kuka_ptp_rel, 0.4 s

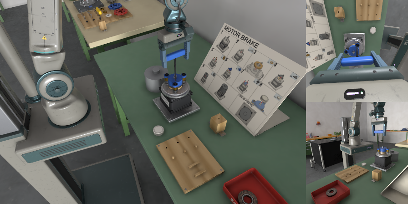R joints -12 12 -19 111 4 57 69, 486 -30 277, 0 0 -100, -98 -22 0, 84. Torso joints 544. Base. Camera 247 -672 737, 15 70 -70, 95 -29 -8

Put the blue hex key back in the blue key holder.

PTP_REL {A1 8.24, A2 6.38, A3 2.51, A4 -6.89, A5 1.86, A6 0.60, A7 -31.01}
GRIP(74.1)
